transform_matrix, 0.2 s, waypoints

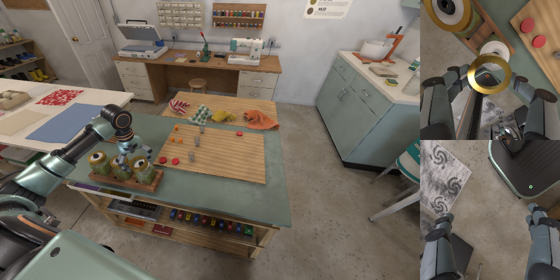R 51 -300 640, -18 -4 -98, 61 78 -14, 126, tips 0 -75 146, 12 74 147, -12 74 147. L 423 471 1041, 0 0 -100, 81 -59 0, 65, tips 0 41 145, 12 -41 146, -12 -40 146. Base. Camera 127 32 1588, 67 26 -69, 37 -93 0
right matrix: -0.773 0.610 -0.177 0.051 0.625 0.779 -0.044 -0.300 0.111 -0.145 -0.983 0.640; gripper: 0.126; thumb: 0.000 -0.075 0.146; index: 0.012 0.074 0.147; middle: -0.012 0.074 0.147
left matrix: 0.593 0.805 0.001 0.423 0.805 -0.593 0.002 0.471 0.002 -0.001 -1.000 1.041; gripper: 0.065; thumb: 0.000 0.041 0.145; index: 0.012 -0.041 0.146; middle: -0.012 -0.040 0.146
base: 0.000 0.000 0.000

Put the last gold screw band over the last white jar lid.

right matrix: -0.773 0.609 -0.177 0.051 0.625 0.779 -0.044 -0.300 0.111 -0.145 -0.983 0.640
left matrix: 0.599 0.800 0.000 0.440 0.800 -0.599 0.000 0.481 0.000 0.000 -1.000 1.033; gripper: 0.050; thumb: 0.000 0.010 0.137; index: 0.012 -0.014 0.141; middle: -0.012 -0.013 0.141
base: 0.000 0.000 0.001
